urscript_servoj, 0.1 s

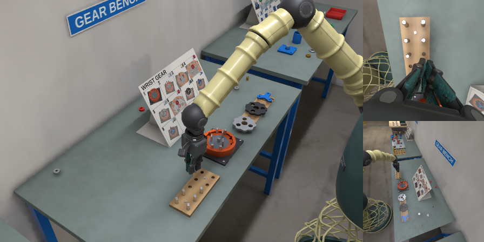R joints 137 -2 37 94 -29 -52 -3, 727 108 108, 0 0 -100, 78 -63 0, 3. Torso joints 554. Base. Camera 569 972 1019, 18 -76 -62, -98 -22 -1
servoj([2.3826, -0.0377, 0.6375, 1.6319, -0.5103, -0.9072, -0.0501])
rq_move(247)
set_torso([0.554])
set_base([0.000, 0.000, 0.0000])

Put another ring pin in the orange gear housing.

servoj([2.4213, 0.0159, 0.6218, 1.7186, -0.5290, -0.8838, -0.0525])
rq_move(255)
set_base([0.000, 0.000, 0.0005])
